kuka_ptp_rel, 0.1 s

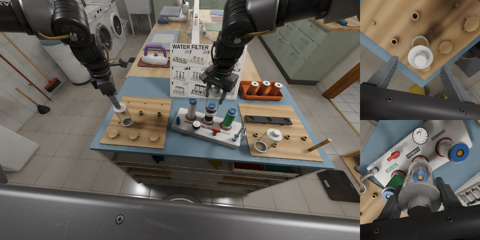R joints 122 9 -122 96 -61 28 -150, 534 -104 1086, 0 -1 -100, 57 82 -1, 56. L joints 121 40 -122 108 -72 19 94, 508 319 1071, 0 0 -100, -87 -50 0, 77. Torso joints 780. Camera 124 6 1467, 59 5 -80, 9 -100 0

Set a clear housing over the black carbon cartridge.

R: PTP_REL {A1 -0.83, A2 -0.03, A3 -0.17, A4 0.16, A5 0.31, A6 -0.92, A7 0.21}
R: GRIP(45.9)
